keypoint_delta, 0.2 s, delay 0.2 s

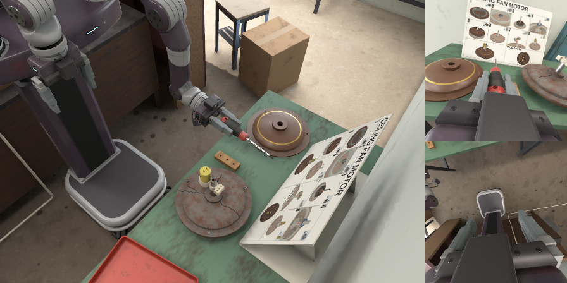R -333 546 552, 0 100 0, -63 0 -78, 94. L 63 784 642, 75 13 -64, -65 0 -76, 33. Base. Camera 865, 0 80 60, 100 0 0

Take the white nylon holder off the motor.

R500500500500499500500500500 L472420532507556529489556518
